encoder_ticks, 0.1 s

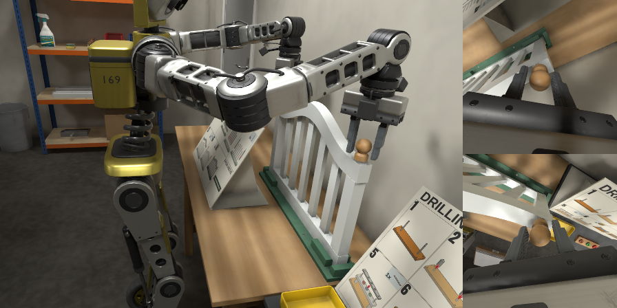R joints 86 65 -65 76 -97 110 151, 465 -456 321, 0 0 -100, 63 -78 0, 41. L joints 96 10 -81 79 -86 101 -149, 460 -2 321, 0 0 -100, 63 77 0, 41. Torso joints 478. Base. Camera 43 -1019 588, 22 88 -41, 98 -21 5
3023,2784,1306,2917,943,3299,3767,41,3145,2165,1126,2950,1074,3198,347,41,478,0,0,2048

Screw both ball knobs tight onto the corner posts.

3023,2784,1305,2916,943,3298,3750,41,3144,2166,1126,2953,1074,3198,371,41,478,0,0,2048
